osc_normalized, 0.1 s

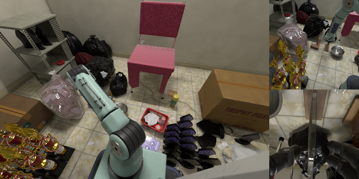R 463 -726 172, 0 -71 -70, 100 -1 1, 50, tips 0 -37 176, 15 36 178, -15 36 178. L 502 29 683, 19 -83 -52, -95 -30 13, 152, tips 0 92 177, 15 -91 178, -15 -91 178. Camera -10 -77 1095, 17 -65 -74, -97 -26 0

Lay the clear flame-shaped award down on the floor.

[0.001, -0.007, -0.005, 0.000, 0.000, 0.000, 0.34, 0.000, 0.000, 0.000, 0.000, 0.000, 0.000, 0.000, 0.000, 0.000, 0.000, 0.000, 0.000, 0.000, 0.000, 0.000, -1.00, 0.000, 0.000, 0.000, 0.000, 0.000, 0.000, 0.000, 0.000, 0.000]
